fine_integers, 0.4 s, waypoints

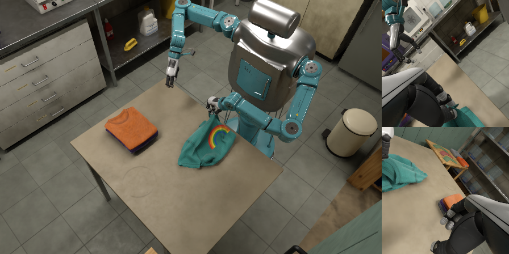R 435 -306 180, 0 0 -100, 92 39 0, 36, tips 15 22 125, 21 72 125, 4 73 126. L 397 -44 126, 0 -4 -100, -1 100 -4, 0, tips 15 -31 124, 21 -46 124, 3 -44 124. Base. Camera 1205 533 1381, -43 -39 -82, -70 72 2
43494,-30588,17977,-17341,-26148,-29,3574,1489,2154,12460,2106,7196,12511,442,7261,12559,39664,-4405,12594,-118,31376,-659,0,1499,-3137,12388,2086,-4643,12434,334,-4399,12416,0,0,0

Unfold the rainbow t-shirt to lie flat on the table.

43142,-28609,17117,-17372,-26124,-33,3509,1506,2137,12460,2103,7203,12509,445,7218,12556,39845,-815,16126,-401,31376,-1247,0,1861,-6166,11167,1855,-2720,11428,537,-3648,11971,15,-54,-2
